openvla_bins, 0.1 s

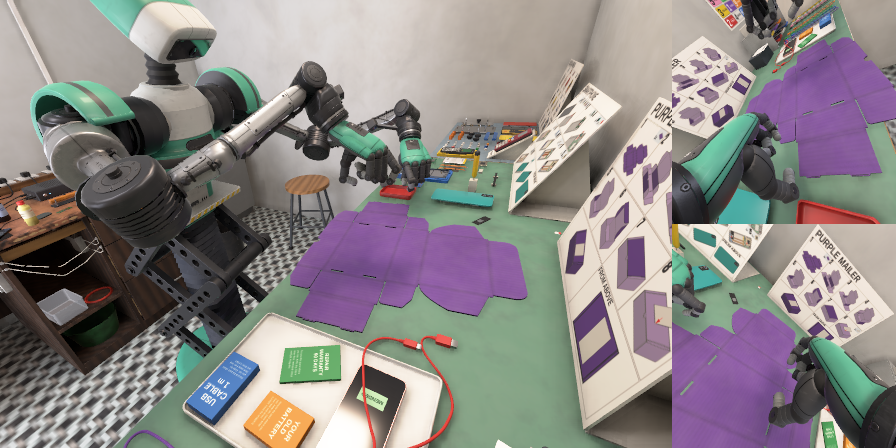R 66 -73 604, 8 87 49, 93 11 -35, 29, tips 16 16 108, 16 77 108, 6 43 74, -10 40 66, -21 39 59. L 196 -94 826, 5 92 39, 0 -39 92, 29, tips 16 -16 107, 16 -77 108, 6 -43 74, -10 -40 66, -22 -39 60. Base. Camera 395, -8 -87 -49

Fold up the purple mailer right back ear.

128 128 128 128 128 128 62 128 127 128 128 129 128 128 128 128 128 128 128 128 128 128 134 138 120 128 145 136 78 128 128 128 128 128 128 128 128 128 128 128 128 128 128 128 128 128 128
